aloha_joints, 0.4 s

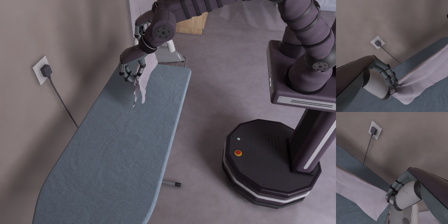R joints -38 64 -6 53 -43 46 53, 761 159 1047, 4 0 -100, 100 5 5, 0, tips 17 41 138, 18 53 142, 5 45 139, -12 42 136, -27 45 121. L joints -9 36 -26 75 0 29 -9, 738 389 1038, 4 1 -100, -100 -9 -4, 0, tips 16 -37 138, 22 -51 140, 4 -47 139, -13 -46 136, -28 -48 121. Torso joints 530. Camera 437 1115 1622, 16 -69 -71, -97 -22 -1
[-0.159, 0.622, -0.448, 1.307, 0.007, 0.502, -0.154, 0.00, 0.016, -0.037, 0.138, 0.022, -0.051, 0.140, 0.004, -0.047, 0.139, -0.013, -0.046, 0.136, -0.028, -0.048, 0.121, -0.671, 1.112, -0.099, 0.931, -0.759, 0.804, 0.931, 0.00, 0.017, 0.041, 0.138, 0.018, 0.053, 0.142, 0.005, 0.045, 0.139, -0.012, 0.042, 0.136, -0.027, 0.045, 0.121, 0.530]

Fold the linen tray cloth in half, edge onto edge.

[-0.183, 0.611, -0.457, 1.300, 0.000, 0.516, -0.135, 0.00, 0.017, -0.051, 0.133, 0.020, -0.042, 0.136, 0.004, -0.046, 0.138, -0.013, -0.045, 0.136, -0.028, -0.049, 0.121, -0.669, 1.082, -0.099, 0.950, -0.758, 0.796, 0.910, 0.00, 0.019, 0.069, 0.124, 0.018, 0.030, 0.131, 0.004, 0.038, 0.135, -0.012, 0.043, 0.136, -0.027, 0.046, 0.121, 0.530]
